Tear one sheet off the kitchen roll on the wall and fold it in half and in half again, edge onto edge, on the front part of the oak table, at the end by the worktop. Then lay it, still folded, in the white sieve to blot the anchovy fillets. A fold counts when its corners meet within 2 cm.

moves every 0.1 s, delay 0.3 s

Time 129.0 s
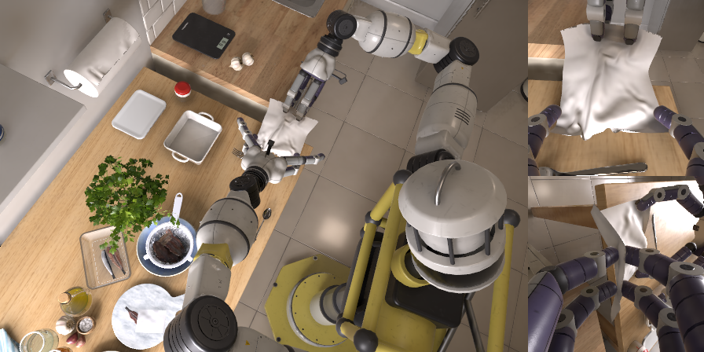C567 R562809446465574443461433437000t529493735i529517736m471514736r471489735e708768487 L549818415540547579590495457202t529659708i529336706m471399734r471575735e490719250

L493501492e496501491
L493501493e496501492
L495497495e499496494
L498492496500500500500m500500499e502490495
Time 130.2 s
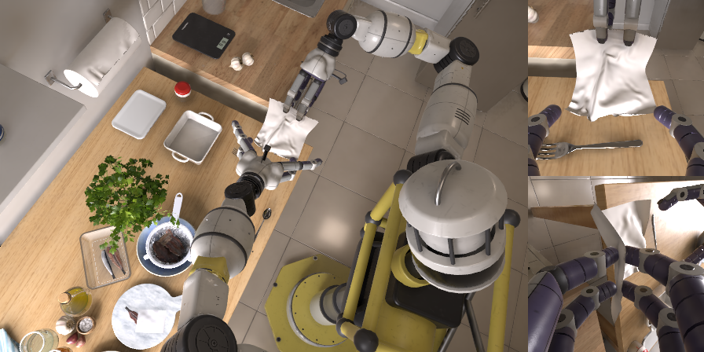C567 R562809446465574443461433437000t529493735i529517736m471514736r471489735e708768487 L544810407539547579590497457202t529659708i529336706m471399734r471575735e490711240

hold
hold
hold
hold
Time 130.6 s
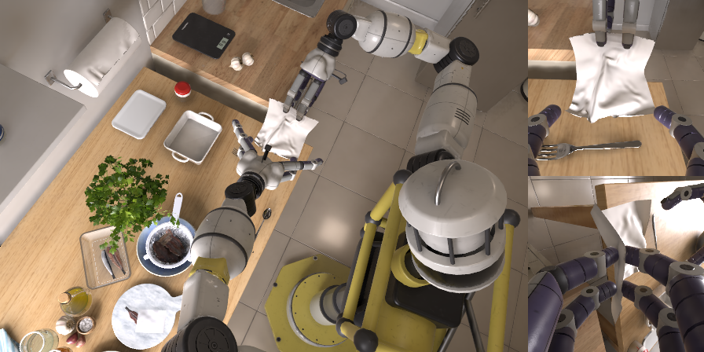C567 R562809446465575443461433437000t529493735i529517736m471514736r471489735e708768487 L544808406539547579590498457202t529659708i529336706m471398734r471575735e490710239

hold
hold
hold
hold
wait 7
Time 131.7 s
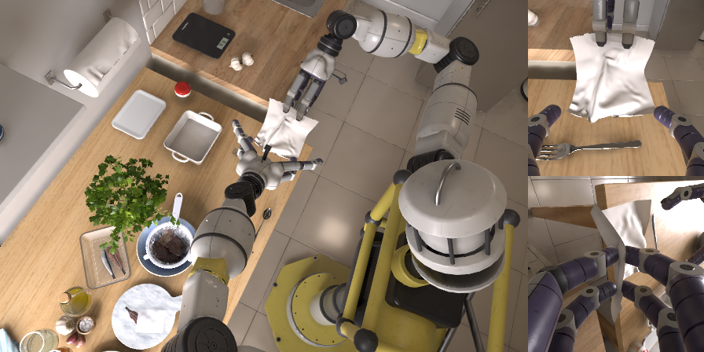C567 R562809446465575443461433437000t529493735i529517736m471514736r471489735e708768487 L544808406539547579590498457202t529659708i529336706m471398734r471575735e490710239

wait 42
Lm500514502r500483500
Lm500518503r500487501
Lm500518503r500488501
Lm500518502r500489501
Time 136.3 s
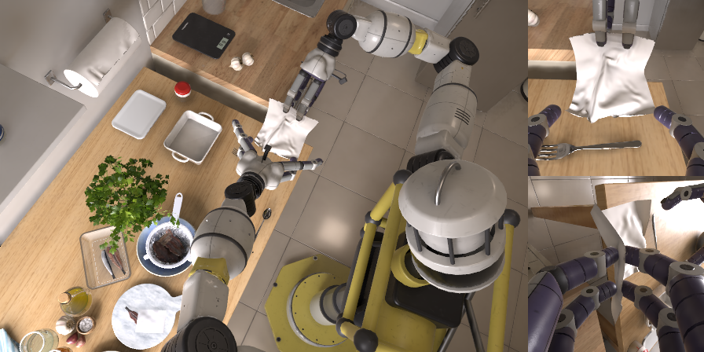C567 R562809446465575443461433437000t529493735i529517736m471514736r471489735e708768487 L544808406539547579590498457202t529659708i529336706m471398734r471575735e490710239

Lm500518501r500489501
Lm500517500r500488500
Lm500517500r500488500
Lm500517499r500488500
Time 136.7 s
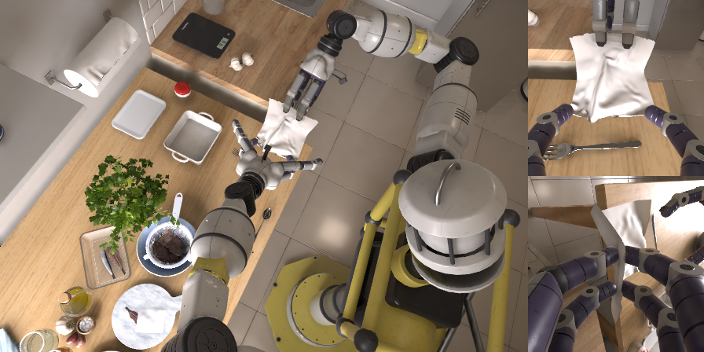C567 R562809446465575443461433437000t529493735i529517736m471514736r471489735e708768487 L544808406539547579590498457202t529659708i529336706m471420738r471558736e490710239

Lt500499500m500517498r500489499
Lm500515498r500488499
Lm500513499r500488499
Lt500501500m500511500r500490499
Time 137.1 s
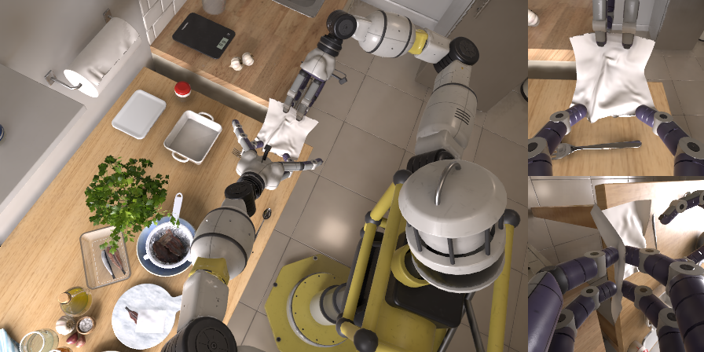C567 R562809446465575443461433437000t529493735i529517736m471514736r471489735e708768487 L544808406539547579590498457202t529659708i529336706m471443738r471543736e490710239

Lm500511500
Lt500500501m500512499
L502499506m500510499
L504499513500500501500
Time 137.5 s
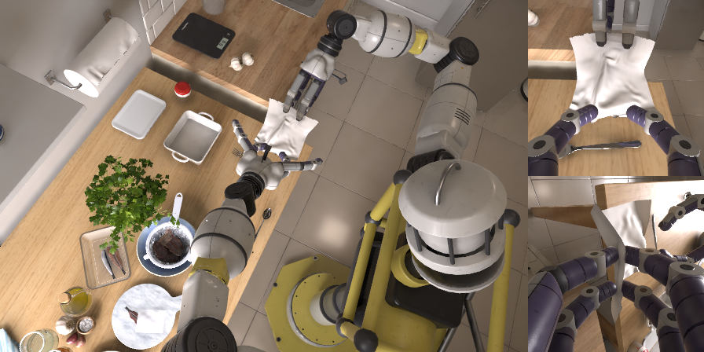C567 R562809446465575443461433437000t529493735i529517736m471514736r471489735e708768487 L544808406539547579590498457202t529658708i529336706m471461736r471528735e490710239

L507499520t500499501
L509498524
L509497526t500499501
L508497526501499501500t500499501
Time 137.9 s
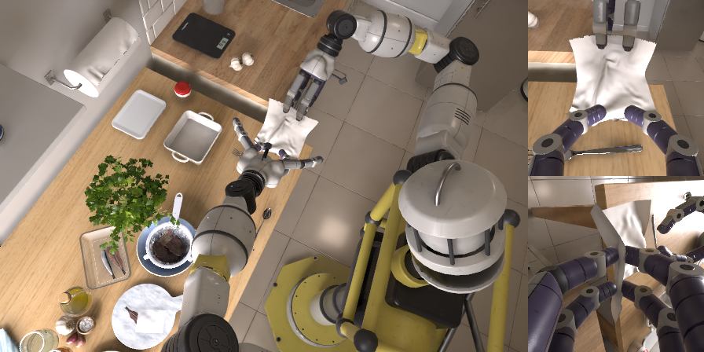C567 R562809446465575443461433437000t529493735i529517736m471514736r471489735e708768487 L545808409539547579590498457202t529658709i529336706m471473735r471526734e491710242

L508502524t500499501
L507508521501499501500
L505514515t500500501
L504518509
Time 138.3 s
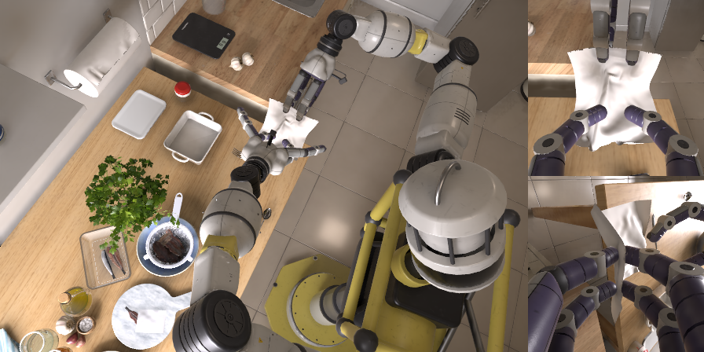C567 R562809446465575443461433437000t529493735i529517736m471514736r471489735e707768487 L548807420539547579590499456202t529657711i529336706m471474735r471526734e497709253

L502517503t500502499
L500513501t500504497
L500510500t500504497
L500509500t500504497
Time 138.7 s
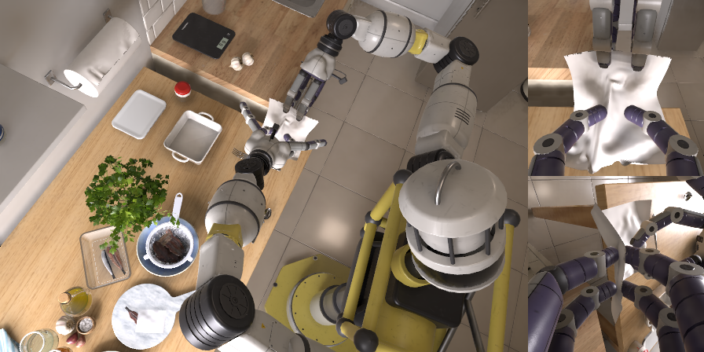C567 R562809446465575443461433437000t529493735i529517736m471514736r471489735e708768487 L551813427539548579590500456202t529657712i529336706m471474735r471526734e498714260

L500508500t500503498
L500508500t500503498
L500505500t500504497
Lt500505495
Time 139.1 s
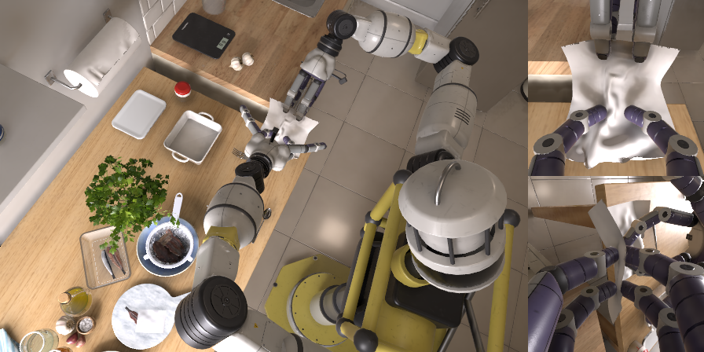C567 R562809446465575443461433437000t529493735i529517736m471514736r471489735e708768487 L551817427538547580590500457202t529662708i529336706m471474735r471526734e495720260

Lm500501499
Lt500501499
Lt500499501r500499501
L499504500m500501500
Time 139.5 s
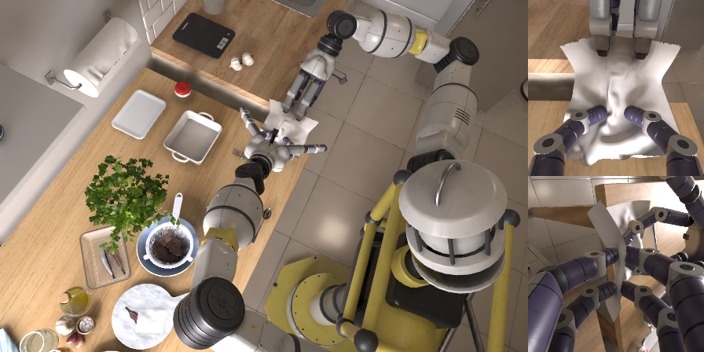C567 R562809446465575443461433437000t529493735i529517736m471514736r471489735e708768487 L551819427538547580590500457202t529666705i529336706m471474735r471526734e494722260

Lt500500499m500501501
Lt500500499m500500501r500501501
Lt500499501m500491499r500509500
L500504500t500495504m500484504r500517504
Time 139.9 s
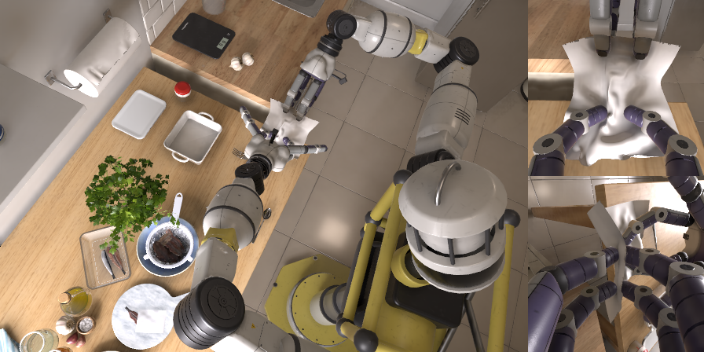C567 R562809446465575443461433437000t529493735i529517736m471514736r471489735e708768487 L551819427538547580590500457202t529667703i529336706m471475734r471525735e494722260

Lt500497503m500483504r500517504
Lt500500499m500483503r500517503
Lt500501500m500483503r500517503
Lt500500499m500483502r500517502
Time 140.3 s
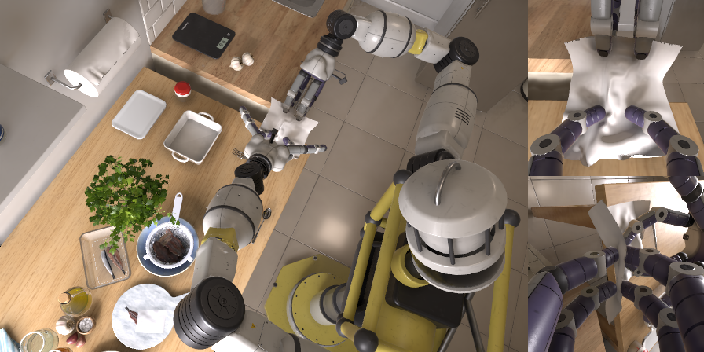C567 R562809446465575443461433437000t529493735i529517736m471514736r471489735e708768487 L550819428538546580590500457202t529665705i529336706m471469734r471529735e494722260

Lt500498501m500483502r500517502
Lt500499500m500483501r500517502
Lt500498501m500483501r500517501
hold
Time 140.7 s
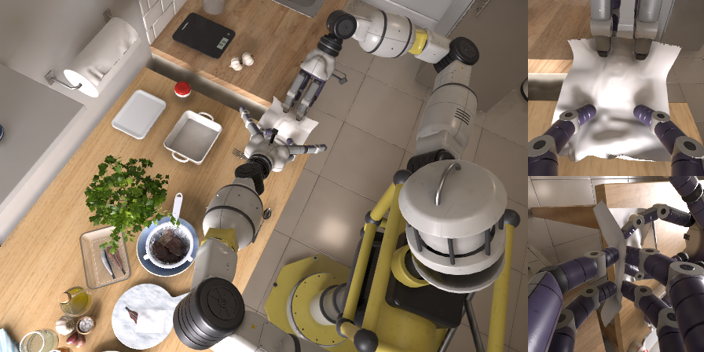C567 R562809446465575443461433437000t529493735i529517736m471513736r471489735e708768487 L550818427538546580590500457202t529665705i529336706m471455738r471542738e494722260

hold
hold
hold
hold
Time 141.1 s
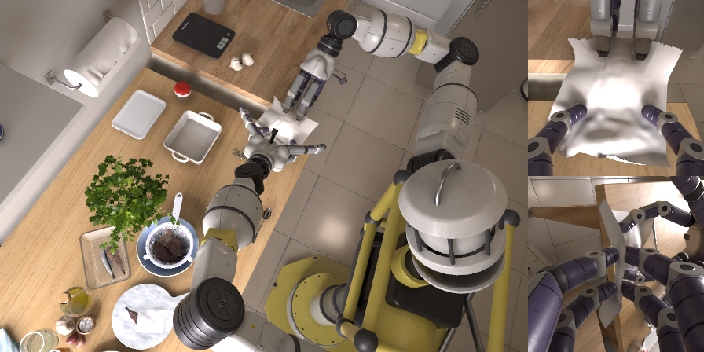C567 R563809446465575443461433437000t529493735i529517736m471513736r471489735e708768487 L551818427538546580590500457202t529662706i529336706m471439739r471557739e494722260

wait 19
Lt500499501m500494497r500507497
Lm500493497
Lm500493497r500507497
Lt500499501m500495497r500507497
Lm500498497r500505497
Lm500505498r500502498
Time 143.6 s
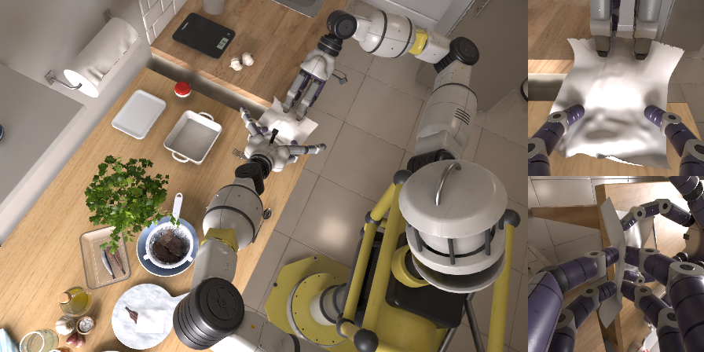C567 R563809446465575443461433437000t529493735i529517736m471513736r471489735e708768487 L551818428538546580590500457202t529661707i529336706m471436736r471560736e494723260

hold
hold
hold
hold
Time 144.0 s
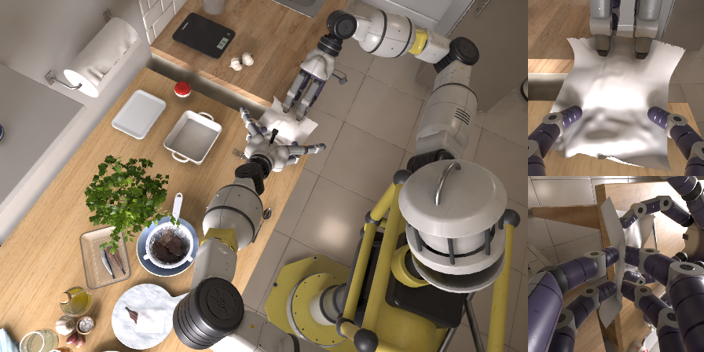C567 R562809446465575443461433437000t529493735i529517736m471513736r471489735e708768487 L551819428538546580590500457202t529660708i529336706m471435733r471564732e494723260

L497503496499502500500
L494503492499503500500
L492503489499503500500
L492503489500503500500m500506503r500493503
L491503489499504500500m500507503e500495496
L491504490499504501500m500507503r500493503e502492497
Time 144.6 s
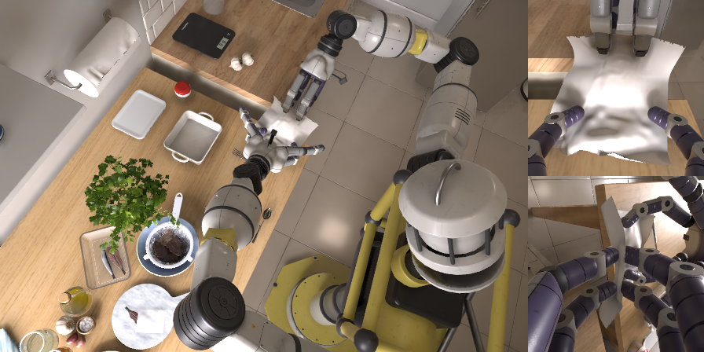C567 R563809446465574443461433437000t529493735i529517736m471514736r471489735e708768487 L550819426540547579589500455202t529660709i529336706m471437733r471564732e494721259

L491504489499504501500m500506501r500493502
L492505489499504501500m500503500r500494501
L491505490499503501500m500498498r500496500
L493505492499503501500
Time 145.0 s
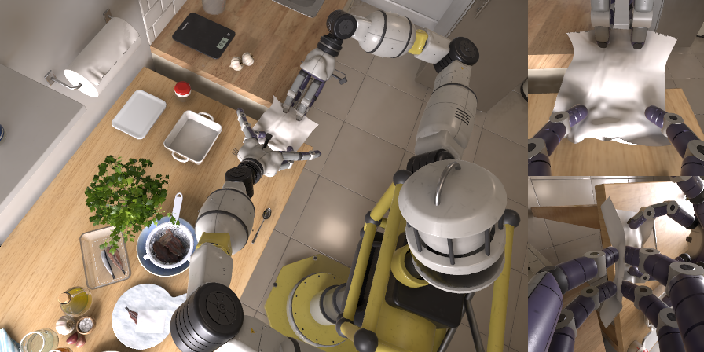C567 R562809446465575443461433437000t529493735i529517736m471513736r471489735e708769487 L547819422543546578587500451202t529660709i529336706m471442736r471560735e493720256

L495505495
Lt500499501m500496500r500505498
Lm500494500r500507497
Lm500491500r500507497
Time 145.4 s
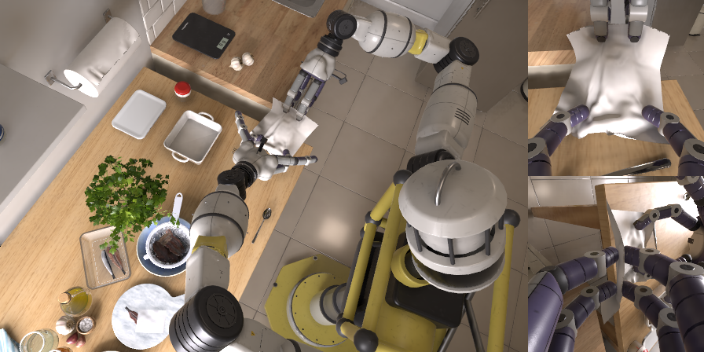C567 R562809446465575443461433437000t529493735i529517736m471514736r471489735e708769487 L544819418547546575585500447202t529660709i529336706m471444735r471555736e493718255

Lm500488500r500509498
Lt500501500m500488501r500508500
Lr500505502
Lt500502499m500488501r500498503
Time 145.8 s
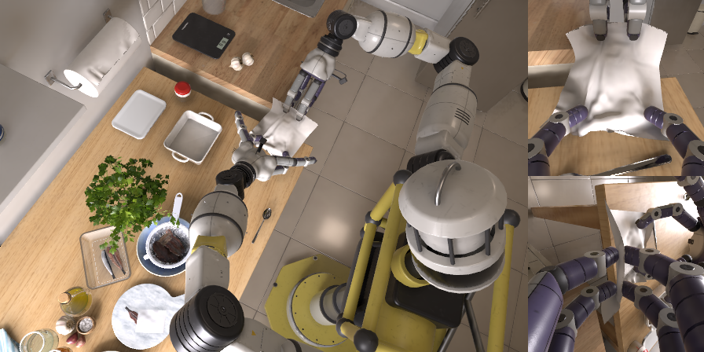C567 R562809446465575443461433437000t529493735i529517736m471513736r471489735e708769487 L544819417548546575584500446202t529659709i529336706m471442734r471559733e493718255

Lt500503497m500483500r500493503
Lt500504496m500483499r500493503
Lm500483498r500492502
Lt500500499m500483498
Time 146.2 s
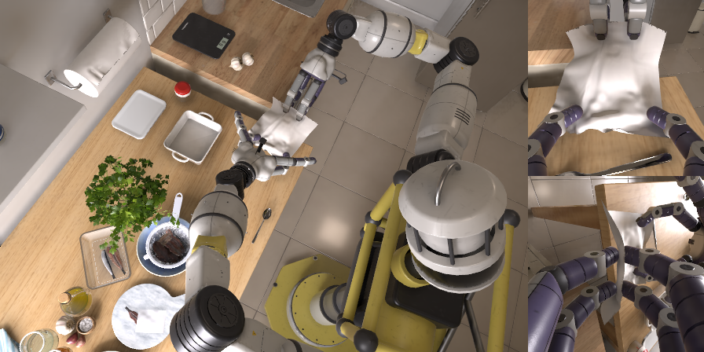C567 R562809446465575443461433437000t529493735i529517736m471513736r471489735e708768487 L544819417548546575584500446202t529660709i529336706m471433735r471562734e494717255

Lm500483497r500494499
Lt500498502m500485498r500495498
hold
hold
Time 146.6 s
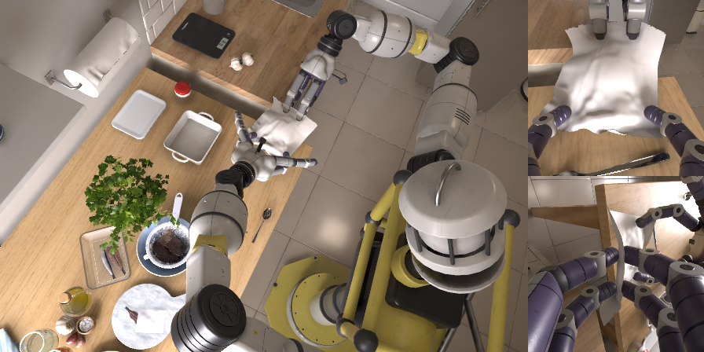C567 R562809446465575443461433437000t529493735i529517736m471513736r471489735e708768487 L544819417548547574584499446202t529664705i529336706m471415734r471559736e494716255

hold
hold
hold
hold
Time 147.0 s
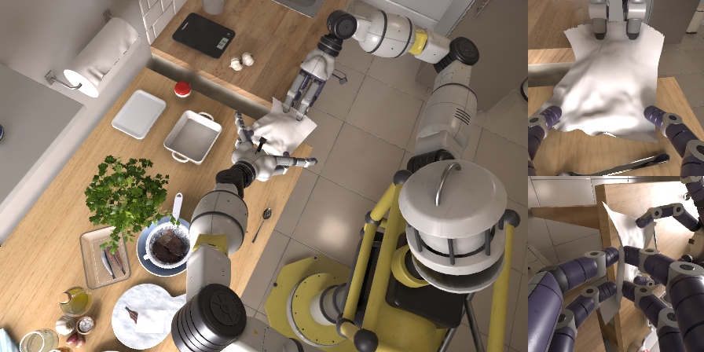C567 R563809446465575443461433437000t529493735i529517736m471513736r471489735e708768487 L544819417548547574584499446202t529662707i529336706m471400732r471559735e494716256

R499500500500498500500 L502504499500497502500
R499500501500497500500 L506504497500494502500
R499500501500497500500 L509504496501492501500
R500500500500497500500 L509504495501492501500t500498500m500511503r500507501
R499501500500497500500 L510504495501493501500m500510503r500514501
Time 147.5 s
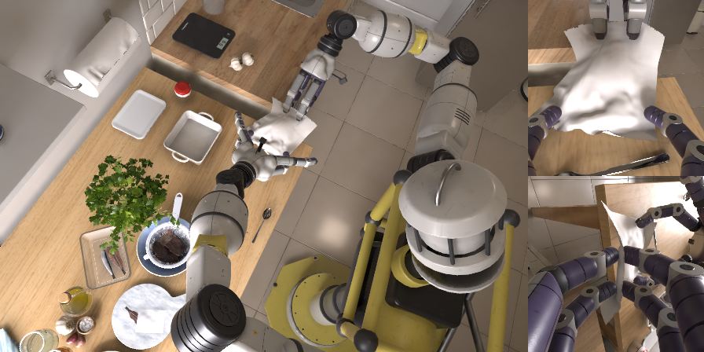C567 R562809446465575443462433436000t529493735i529517736m471513736r471489735e707768488 L544819417547547575585499447202t529662707i529336706m471399732r471558734e494716255

R500501501500497499500 L512504495501493500500t500498500m500512503r500517501
R500501501500497499500 L513504495501493500500t500499501m500504501r500517501
R499500500500498500500 L511504495501493500500m500504501r500514501
R499500500500498500500 L511505496501494500500r500510501
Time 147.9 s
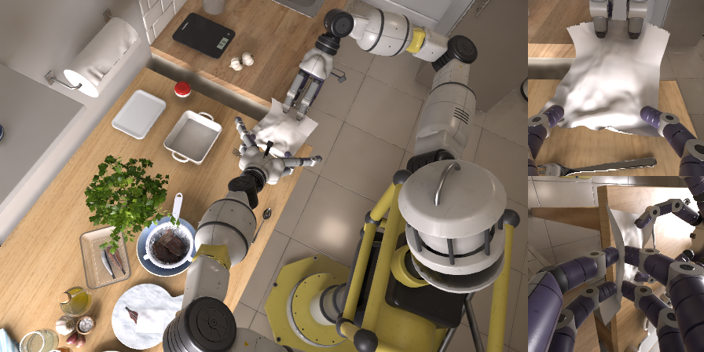C567 R562809446467574442464433435000t529493735i529517736m471513736r471489735e705767488 L546819415539548579590500456202t529660707i529336706m471404733r471552733e489721249

R499500500500498500500 L509503496501495500500m500501500r500505502
R499500500500498500500 L506495497501497500500m500499500r500500503
L502486497m500498500r500496503
L495478495501502500500r500493501
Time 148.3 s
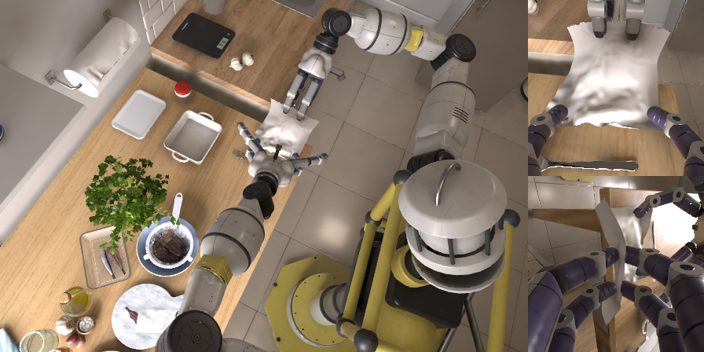C567 R562809446470574440467433433000t529493735i529517736m471513736r471489735e703766489 L551819413529548583594500467202t529659708i529336706m471410735r471564734e483733244

L489476492500505500500r500495499
L492485494m500498500r500498498
hold
Lr500501499
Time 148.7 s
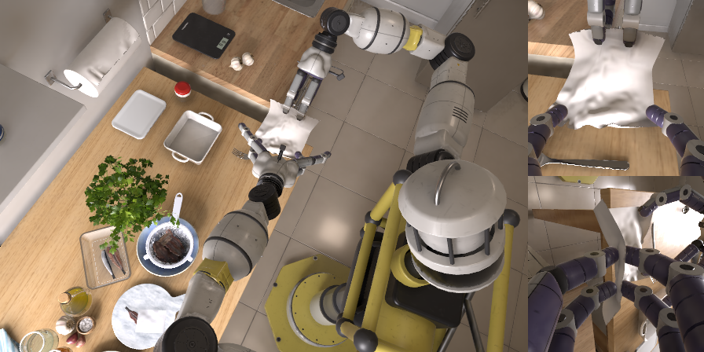C567 R562809446471574440468433433000t529493735i529517736m471513736r471489735e702766489 L551813412527547584595501469202t529659708i529336706m471408735r471561737e482733241

hold
L500500500
L500500500
L499499499
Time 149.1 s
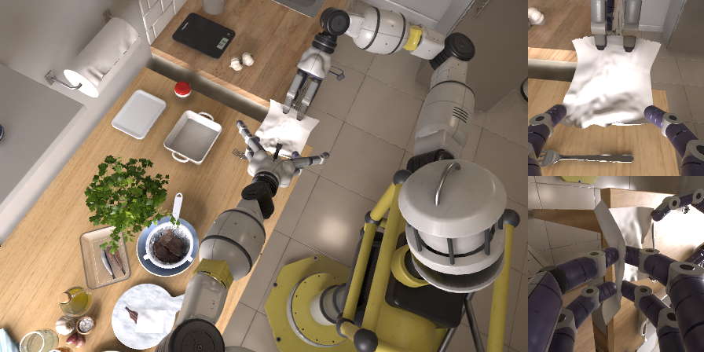C567 R562809446471574440468433433000t529493735i529517736m471513736r471489735e702766489 L549810410530547583594500466202t529659708i529336706m471407735r471559735e485723240

L492491495500504500500
L484481490500507500500
R501500501 L481478489500508500500
L489487493e518466500
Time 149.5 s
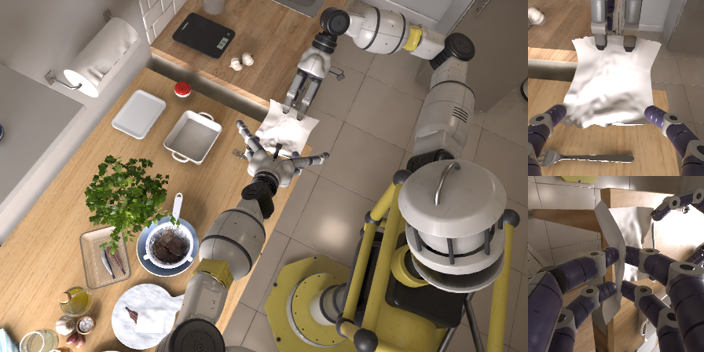C567 R562809446471574440468433433000t529493735i529517736m471513736r471489735e702766489 L549810410530547583594500466202t529659708i529336706m471407735r471559734e485723239

L496497499499502500500e508487502
L500501501
hold
hold
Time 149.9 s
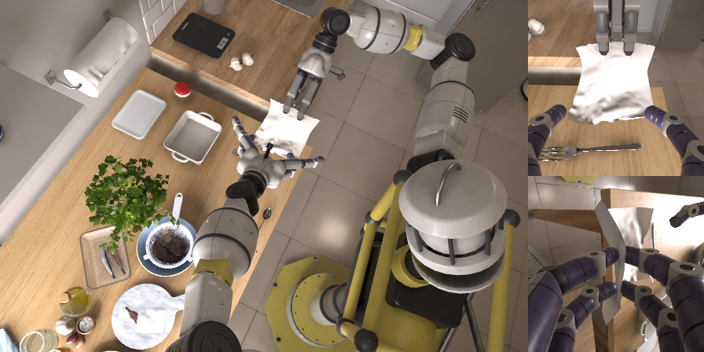C567 R562809446471574440468433433000t529493735i529517736m471513736r471489735e703766489 L544802406538546580590500457202t529659708i529336706m471407735r471560734e492705238

hold
hold
hold
R499500499 L505502507
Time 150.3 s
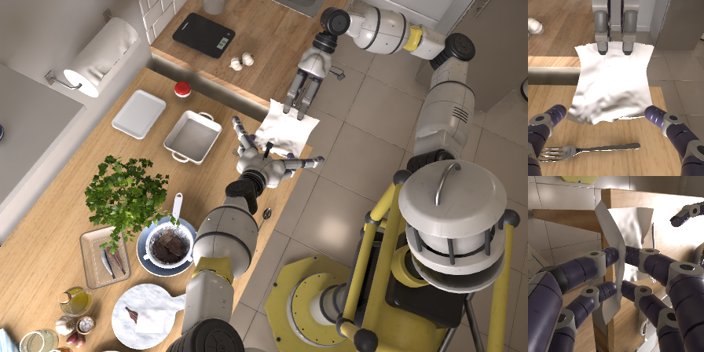C567 R562809446471574440468433433000t529493735i529517736m471513736r471489735e703766489 L544802406538547580590500457202t529659708i529336706m471407735r471560734e493704238

R498501500501499500500 L510504516500499500500
R497501501 L515506523500498500500
R497501500 L518507527500498500500
R498500499501499499500 L519507528500497500500
R498501500 L518510527
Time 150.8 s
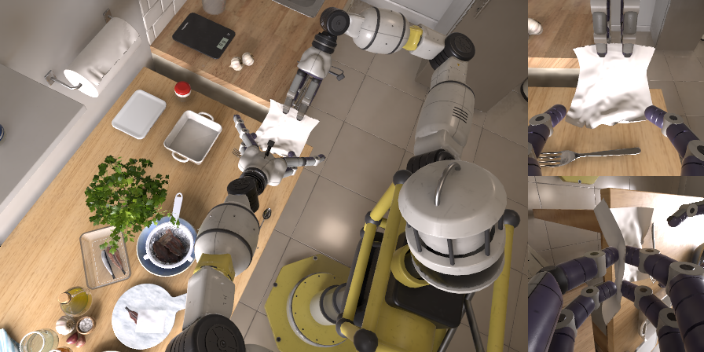C567 R562809446472575440468434432000t529493735i529517736m471513736r471489735e702766490 L546803409538547580590500457202t529659708i529336706m471407735r471559734e494705241

R497500500 L515517524501498501500
R498501500501499500500 L511523518
R498501500 L506524511
R497500500 L503521505
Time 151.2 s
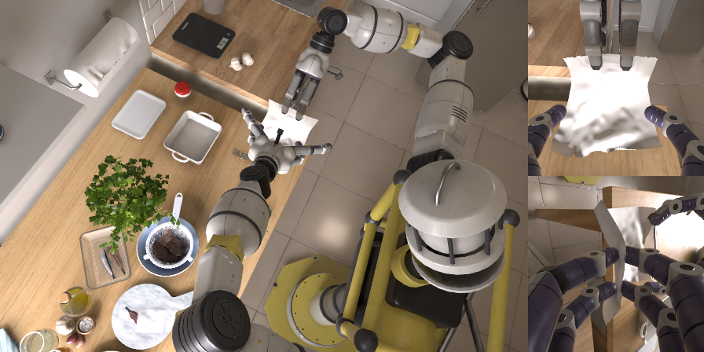C567 R561809446473576440469435431000t529493735i529517736m471513736r471489735e700764490 L553807421536548580591499460202t529659708i529336706m471407735r471559734e496710254

R497500500500499500500 L501516501
R498500500501499499500 L500511500
R497497496505500498500 L499507500
R495492490509500496500
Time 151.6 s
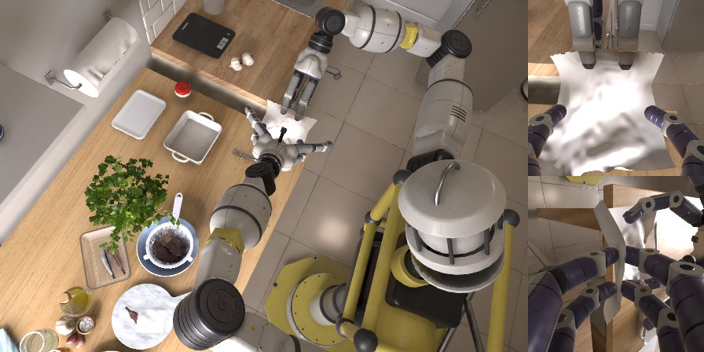C567 R560809446474576441469435430000t529493735i529517736m471513736r471489735e698764491 L556816427535548581592500460202t529659708i529336706m471407735r471560734e494723259

R493490486513500494500 Lr500501501
R492489484515500493500 Lm500500499
R492489484516499493500 Lr500502502
R493492484516499492500
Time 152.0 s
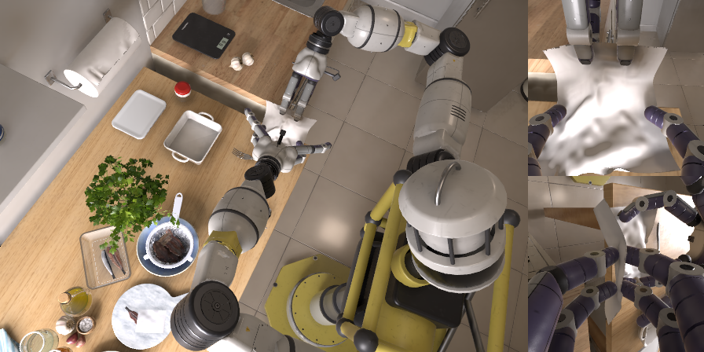C567 R559809445476579444469439427000t529493735i529517736m471513736r471489735e694762492 L556819427535547581592500461202t529659708i529336706m471407735r471559734e492727259

R492494484516500492500
R492494485515500492500e457469502 Lr500503500
R493495485515499492500 Lm500499501r500504499
R493497485515499493500
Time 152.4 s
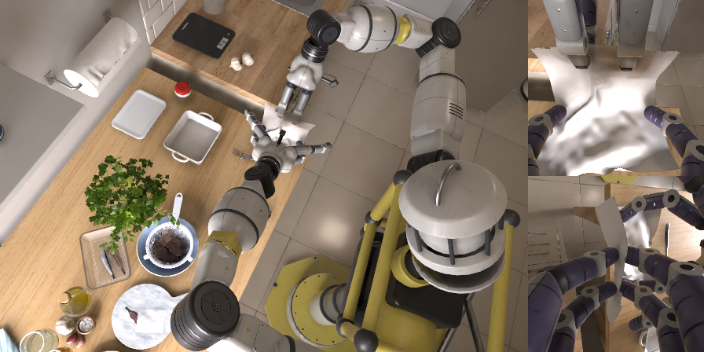C567 R556805439485593466463463415000t529493735i529517736m471513736r471489735e681753494 L556819427535547581592499461202t529659708i529336706m471407734r471559735e492727259

R493498484516500493500 Lr500505499
R492499484515500493500
R492500484511499494500
R493501485505499497500 Lr500503501
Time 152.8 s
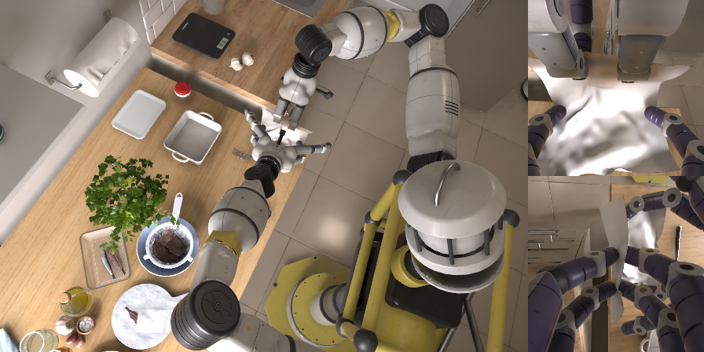C567 R554803434494599486461485409000t529493735i529517736m471513736r471489735e662740494 L556819427535547581592500460202t529659708i529336706m471407735r471559734e492727259

R496501491501500499500 Lm500500499r500502502
R499501498500500500500 Lr500499503
Lr500499501
Lr500499500
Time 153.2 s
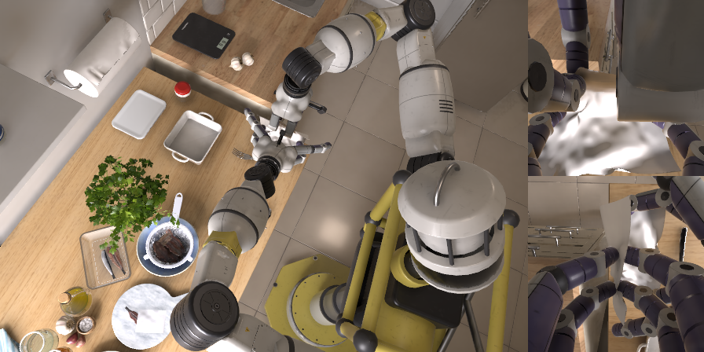C567 R551803427503600507461507408000t529493735i529517736m471513736r471489735e644730490 L556819427535547581592500461202t529659708i529336706m471407735r471561734e492728259

R500500500 L501503501r500499499
Lm500500501
Lr500500499
Lm500501502
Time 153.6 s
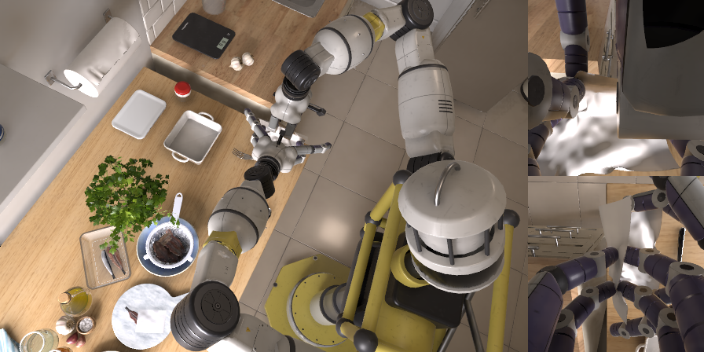C567 R551803426503600507461507408000t529493735i529517736m471513736r471489735e643730490 L556819427535547581592499461202t529659708i529336706m471406734r471559735e492727259

hold
Lm500502501r500500501
Lm500502499
hold
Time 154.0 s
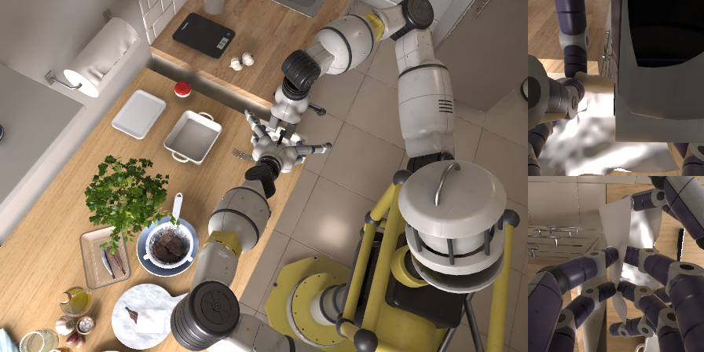C567 R551803426503600507461507408000t529493735i529517736m471513736r471489735e644730490 L556819427535547581592500461202t529659708i529336706m471406735r471560734e492727259

Lm500499498
Lm500497498r500499501
Lm500496498
Lm500498500
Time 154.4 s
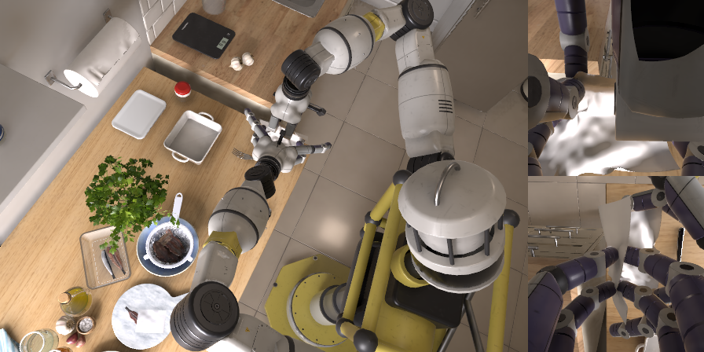C567 R551803426503600507461507408000t529493735i529517736m471513736r471489735e643730490 L556819427535547581592500461202t529659708i529336706m471408735r471560734e492727259

Lm500501501r500500501
Lr500501501
Lm500503501
Lm500502501r500502500
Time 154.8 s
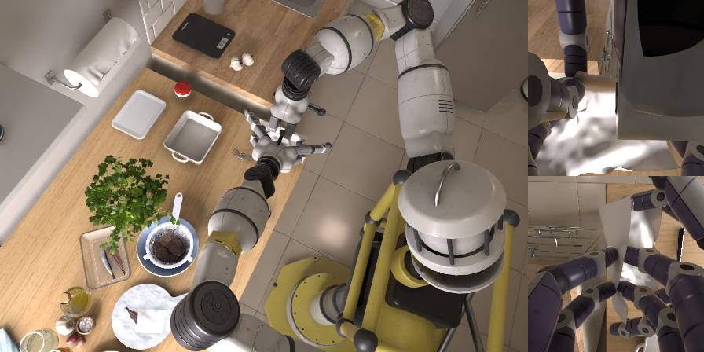C567 R551803426503600507461507408000t529493735i529517736m471513736r471489735e643730490 L556819427535547581592499461202t529659708i529336706m471405733r471559735e492727259

hold
Lm500502502r500502499
Lr500502499
Lm500501501
Lm500500499
